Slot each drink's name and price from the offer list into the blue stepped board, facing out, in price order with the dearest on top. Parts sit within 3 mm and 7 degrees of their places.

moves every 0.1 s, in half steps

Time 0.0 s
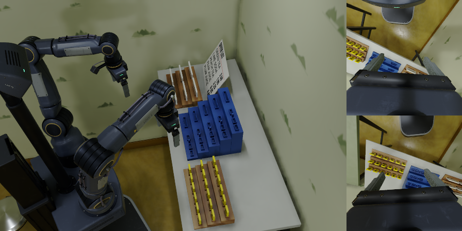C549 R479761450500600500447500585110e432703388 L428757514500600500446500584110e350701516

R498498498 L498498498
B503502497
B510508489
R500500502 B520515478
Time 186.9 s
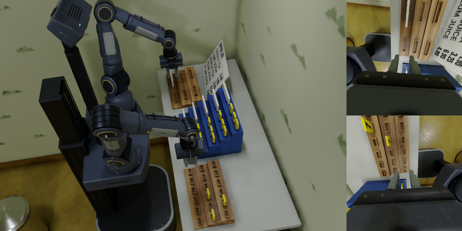C549 R499804444500600500401500485028e436703423 L480803578499600500599501514028e415701577

done
